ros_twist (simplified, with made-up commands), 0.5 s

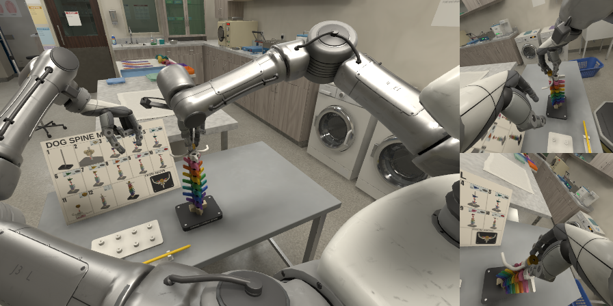R 637 122 1051, -1 1 -100, 82 -57 -2, 17, tips 16 32 134, 26 67 135, 6 64 134, -11 47 60. L 647 295 1086, -29 -17 -94, -50 87 0, 21, tips 14 -24 134, 17 -76 136, 7 -47 80, -11 -43 71. Base. Camera 21 287 1394, 77 -37 -51, -43 -90 0

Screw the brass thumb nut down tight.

right_twist: {linear: {x: 0.001, y: -0.002, z: 0.001}, angular: {x: 0.00, y: -0.01, z: 1.35}}
right_gripper: {position: 0.024}
right_thumb: {thumb_x: -0.001, thumb_y: -0.020, thumb_z: 0.002}
right_index: {index_x: 0.001, index_y: 0.016, index_z: 0.001}
right_middle: {middle_x: 0.000, middle_y: 0.014, middle_z: 0.002}
right_ring: {ring_x: 0.000, ring_y: 0.000, ring_z: 0.002}
left_twist: {linear: {x: 0.000, y: -0.002, z: 0.000}, angular: {x: 0.00, y: 0.00, z: 0.00}}
left_gripper: {position: 0.021}
left_thumb: {thumb_x: 0.000, thumb_y: 0.000, thumb_z: 0.000}
left_index: {index_x: 0.000, index_y: 0.000, index_z: 0.000}
left_middle: {middle_x: 0.000, middle_y: 0.000, middle_z: 0.000}
left_ring: {ring_x: 0.000, ring_y: 0.000, ring_z: 0.000}
cmd_vel: {linear: {x: 0.000, y: 0.000}, angular: {z: 0.000}}
